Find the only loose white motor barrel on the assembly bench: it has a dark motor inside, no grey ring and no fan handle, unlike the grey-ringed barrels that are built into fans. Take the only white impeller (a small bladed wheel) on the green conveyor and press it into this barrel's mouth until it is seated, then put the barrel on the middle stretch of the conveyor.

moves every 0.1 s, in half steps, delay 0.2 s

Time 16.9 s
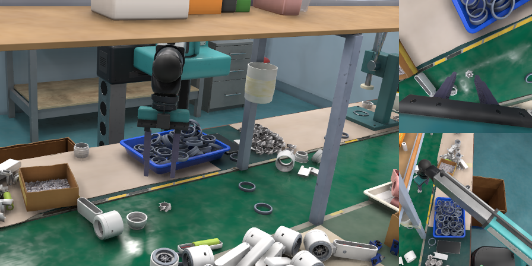C522 R491657540500598480600500501056e491589579

R506518478
R502510486
R500504491498500501500
R498502496
hold
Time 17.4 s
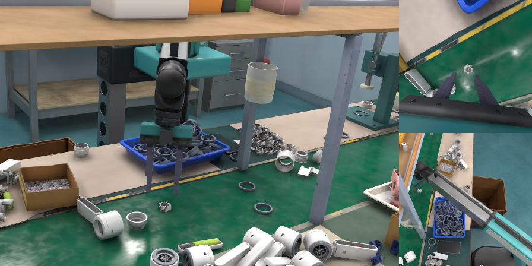C522 R492662534500598479600500500056e492593574

hold
R502502499
R505512502
R511526504
R512534503
R512534501
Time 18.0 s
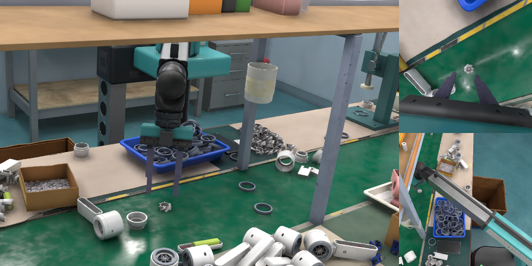C522 R493664534500598478600500500056e493596574

R507528501
R503522501
R500512500
R500506500
R500502500
